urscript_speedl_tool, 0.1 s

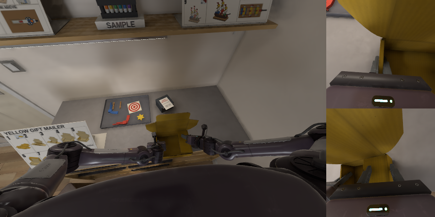R 159 700 271, -35 76 54, 93 37 9, 54. L -46 753 249, -6 82 57, 100 1 10, 9. Base. Head -9 54. Camera 1591, 0 81 58, 100 0 0

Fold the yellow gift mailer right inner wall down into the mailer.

speedl(in_tool([-0.009, 0.001, 0.013, -0.02, 0.00, -0.02]), a=5) # right
rq_move(131) # right
speedl(in_tool([0.000, 0.000, 0.000, 0.00, 0.00, 0.00]), a=5) # left
rq_move(240) # left
set_base([0.000, 0.000, 0.00])
set_head([0.00, 0.00])
